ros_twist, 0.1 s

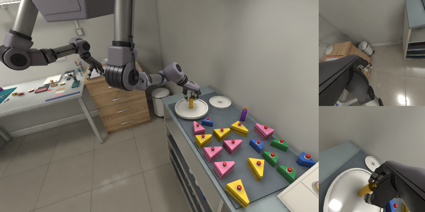R 273 -327 101, -2 0 -100, 69 -73 -1, 29, tips 15 25 124, 22 69 125, 5 69 125, -11 40 65, -27 38 59. L 167 305 212, -34 4 -94, -94 5 34, 96, tips 15 12 123, 26 -105 124, 5 -106 125, -16 -106 122, -40 -102 103. Base. Camera -447 -565 604, 68 44 -58, 47 -88 -11

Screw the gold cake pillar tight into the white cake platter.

right_twist: {linear: {x: -0.005, y: -0.002, z: 0.001}, angular: {x: -0.01, y: 0.00, z: 1.01}}
right_gripper: {position: 0.029}
right_thumb: {thumb_x: 0.000, thumb_y: 0.000, thumb_z: 0.000}
right_index: {index_x: 0.000, index_y: 0.000, index_z: 0.000}
right_middle: {middle_x: 0.000, middle_y: 0.000, middle_z: 0.000}
right_ring: {ring_x: 0.000, ring_y: 0.000, ring_z: 0.000}
right_little: {little_x: 0.000, little_y: 0.000, little_z: 0.000}
left_twist: {linear: {x: 0.000, y: 0.000, z: 0.000}, angular: {x: 0.00, y: 0.00, z: 0.00}}
left_gripper: {position: 0.096}
left_thumb: {thumb_x: 0.000, thumb_y: 0.000, thumb_z: 0.000}
left_index: {index_x: 0.000, index_y: 0.000, index_z: 0.000}
left_middle: {middle_x: 0.000, middle_y: 0.000, middle_z: 0.000}
left_ring: {ring_x: 0.000, ring_y: 0.000, ring_z: 0.000}
left_little: {little_x: 0.000, little_y: 0.000, little_z: 0.000}
cmd_vel: {linear: {x: 0.000, y: 0.000}, angular: {z: 0.00}}
